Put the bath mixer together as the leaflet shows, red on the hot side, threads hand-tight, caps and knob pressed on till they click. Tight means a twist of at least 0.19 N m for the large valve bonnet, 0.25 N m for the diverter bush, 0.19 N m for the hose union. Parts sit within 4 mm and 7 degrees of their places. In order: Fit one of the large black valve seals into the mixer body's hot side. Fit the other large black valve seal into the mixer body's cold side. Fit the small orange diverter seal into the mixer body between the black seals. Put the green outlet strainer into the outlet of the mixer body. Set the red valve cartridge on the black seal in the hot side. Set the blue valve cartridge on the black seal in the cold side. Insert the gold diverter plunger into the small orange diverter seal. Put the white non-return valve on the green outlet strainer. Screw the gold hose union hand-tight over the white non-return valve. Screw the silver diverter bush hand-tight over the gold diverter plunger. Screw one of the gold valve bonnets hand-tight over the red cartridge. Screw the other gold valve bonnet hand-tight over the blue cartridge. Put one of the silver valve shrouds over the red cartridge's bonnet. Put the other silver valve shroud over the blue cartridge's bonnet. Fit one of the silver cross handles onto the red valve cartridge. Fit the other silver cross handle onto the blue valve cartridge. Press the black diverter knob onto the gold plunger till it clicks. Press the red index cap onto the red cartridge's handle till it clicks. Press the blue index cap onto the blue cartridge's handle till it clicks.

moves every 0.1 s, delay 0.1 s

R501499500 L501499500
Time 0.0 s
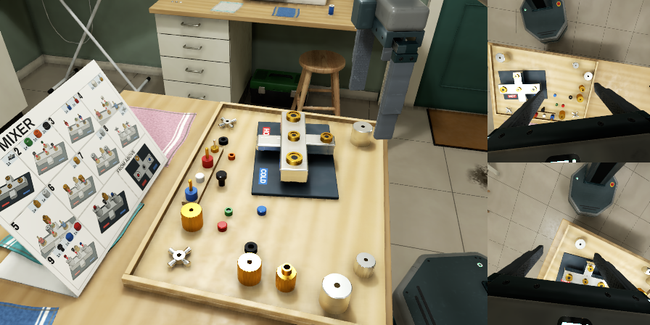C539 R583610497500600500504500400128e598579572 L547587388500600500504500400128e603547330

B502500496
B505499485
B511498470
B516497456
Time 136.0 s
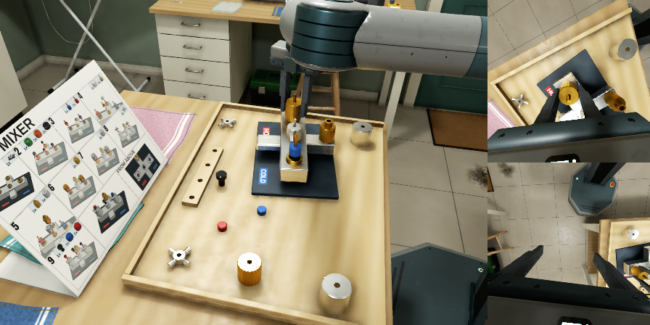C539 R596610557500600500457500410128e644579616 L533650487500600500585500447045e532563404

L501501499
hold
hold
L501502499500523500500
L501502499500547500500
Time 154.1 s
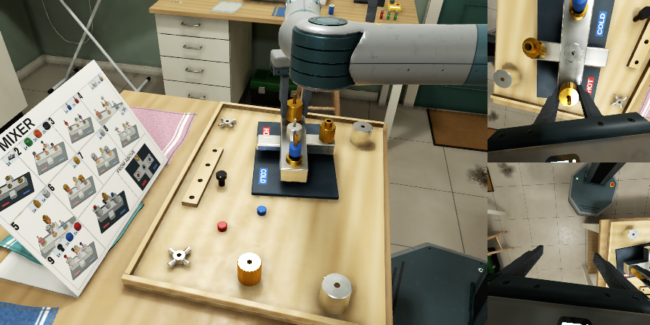C539 R596610557500600500457500410128e645579616 L533652487500600500400500497045e532571403

L501499501500525500500
L501499501500525500500
L501499501500525500500
L501499501500525500500
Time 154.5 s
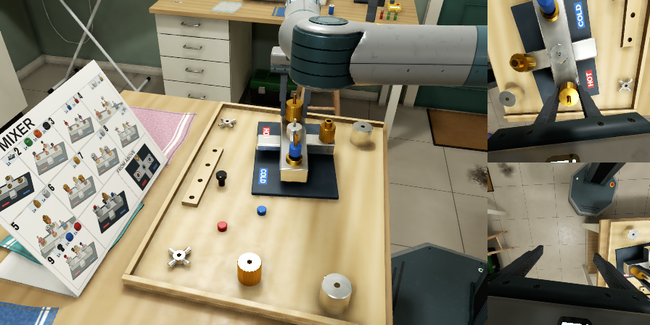C539 R596610557500600500457500410128e644579616 L533652487500600500403500524045e532570403

L501499501500525500500
L500499501500525500500
L501499501500525500500
L501499501500525500500e500498503
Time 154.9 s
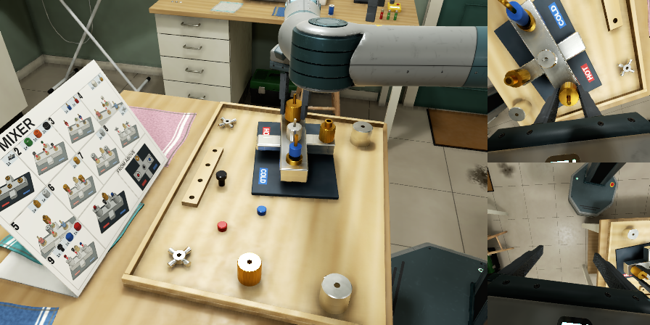C539 R596610557500600500457500410128e644579616 L533652487500600500417500555045e532571403

L501499501500525500500
L501499501500525500500
L501499501500525500500
L501499501500525500500
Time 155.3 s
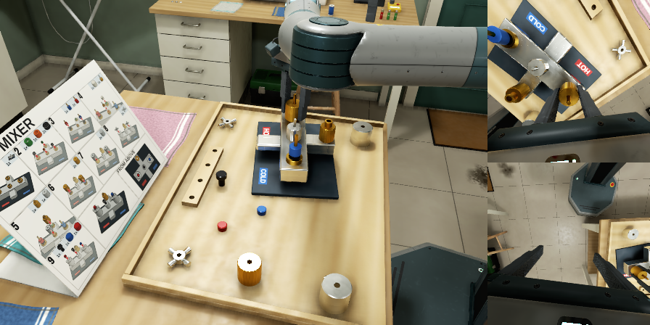C539 R596610557500600500457500410128e644580616 L533652487500600500435500576045e532571403

L501499501500525500500
L501499500500525500500
L501499501500525500500
L501499501500525501500e500498504
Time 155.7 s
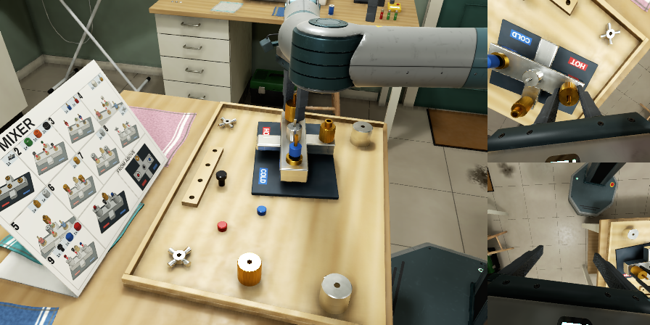C539 R596610557500600500457500410128e644579616 L533652487500600500464500593045e532571403

L501499501500525501500
L501499500500525501500
L501499500500525501500
L501499500500524501500
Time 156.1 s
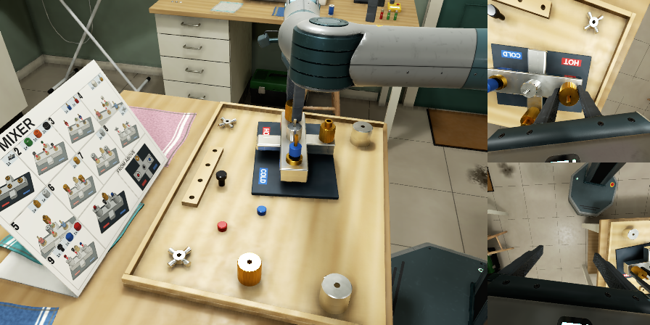C539 R596610557500600500457500410128e644580616 L533652487500600500490500599045e532571403

L501499499500500500500
hold
hold
hold
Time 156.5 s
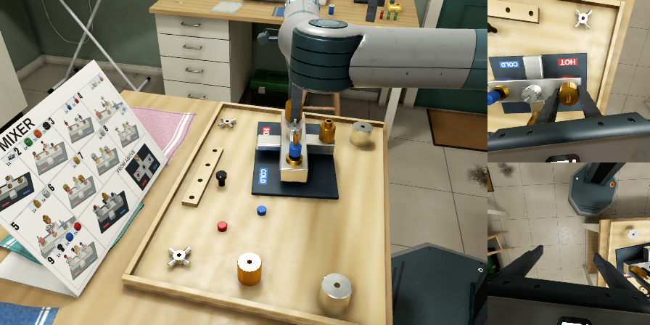C539 R596610557500600500457500410128e644580616 L533652487500600500495500600045e532571403

hold
L501499500500498500517
hold
L501499500500499500500
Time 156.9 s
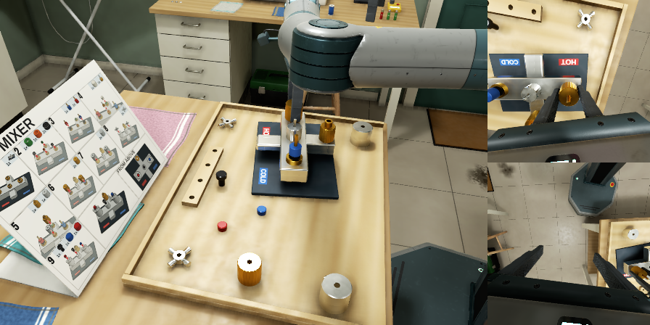C539 R596610557500600500457500410128e644580616 L533652487500600500493500600062e532571403

L501488499
L501471498
L500454498e503473498
L500444498
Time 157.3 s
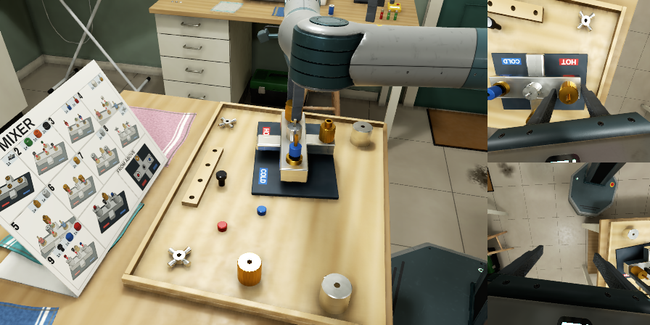C539 R596610557500600500457500410128e644580616 L533646487500600500493500600062e532567402

L497449487500495500500
L491461469500488500500
L486477449500479500500
L484489436500472500500e512498443
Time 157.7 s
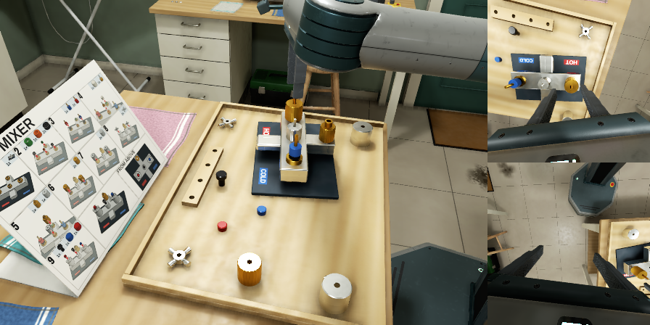C539 R596610557500600500457500410128e644580616 L530629479500600501481499598062e535559393

L482497428500468499500e516502438
L481502425499467499500e520504436
L481505425499467499500
L482506426499467500500
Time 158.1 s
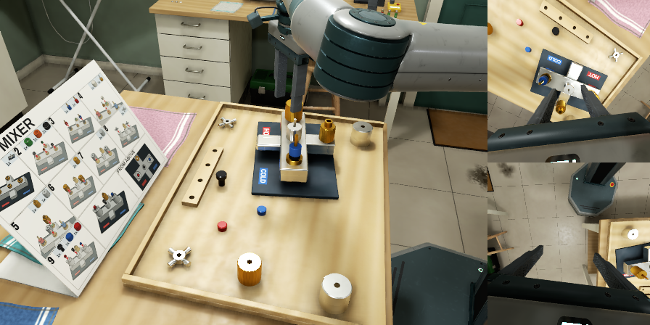C539 R596610557500600500457500410128e644580616 L524629456500600501448499586062e541560369

L482508427499467500500
L481509427499467500500
L481511427499467500500e529512454
L481514428499467500500e530511457
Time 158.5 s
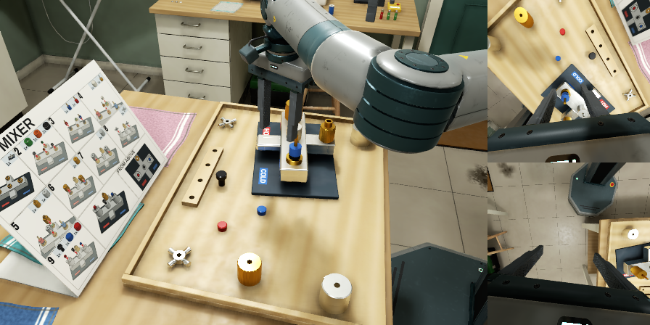C539 R596610557500600500457500410128e644580616 L516632430500600501419500558062e551566349

L482516430500467500500e530512461
L483517431499467500500e529513465
L485519431499467500500
L486522431499467500500
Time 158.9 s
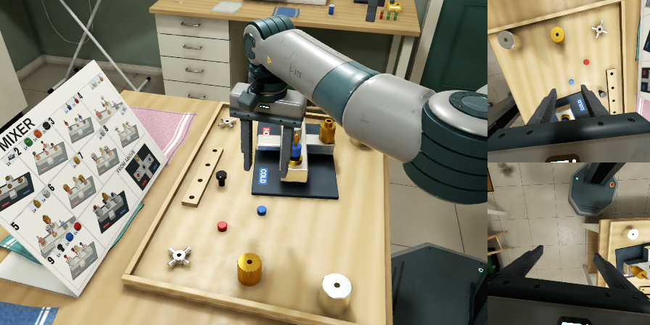C539 R596610557500600500457500410128e644580616 L509638405501600501402500521062e562570336

L486528433499468500500
L485534437499468501500
L487536448499473501500
L490535463499480501500
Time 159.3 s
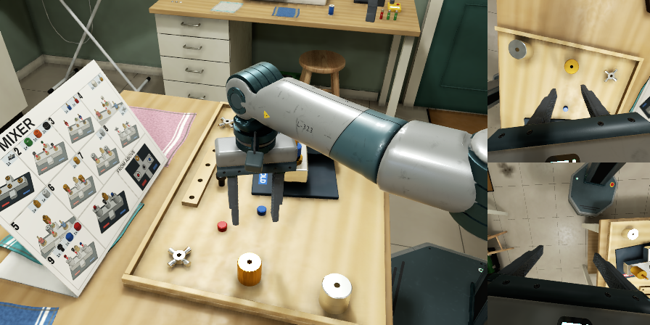C539 R596610556500600500457500410128e644580616 L503649382501600501402501481062e570575328

L495526479499489501500
L498514491
hold
hold
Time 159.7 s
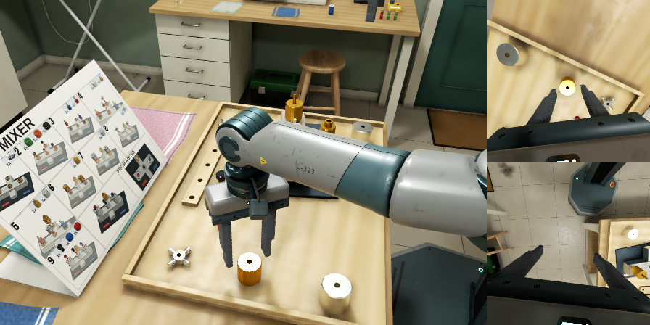C539 R596610557500600500457500410128e644580616 L501657375500600500405500468062e571577327

L502499500500500500500
hold
L503506499
L504518498
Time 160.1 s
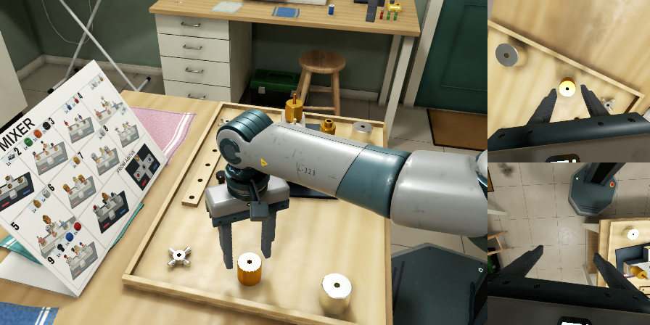C539 R596610557500600500457500410128e644580616 L501658374500600500405500468062e571577327

L505525497
L504525498
L503518500
L502509501500500501474
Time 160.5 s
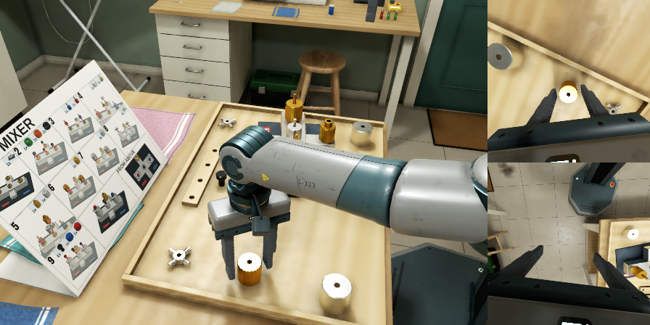C539 R596610557500600500457500410128e644580616 L502667373501600500405501468062e571579327

hold
L501498500
L501498500500500500500
hold
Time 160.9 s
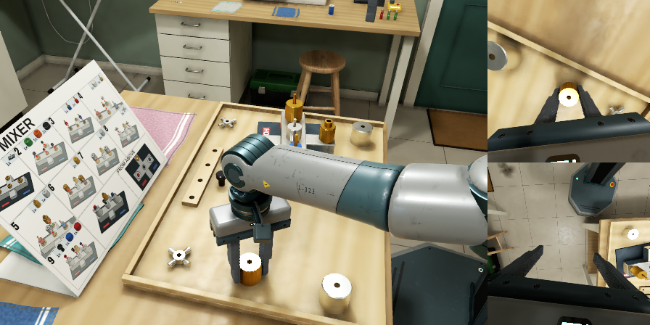C539 R596610557500600500457500410128e644580616 L502668373500600500405500468044e571579327

hold
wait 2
L501497501
L502497502
hold
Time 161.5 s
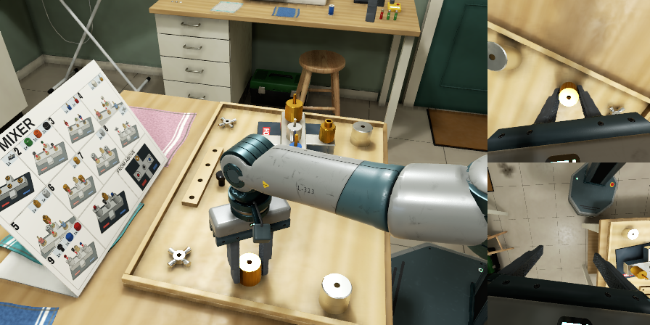C539 R596610557500600500457500410128e644580616 L502668374500600500405500468044e571579327

hold
hold
L501496501500499500500
L503483503500492500500
L505469508500483500500
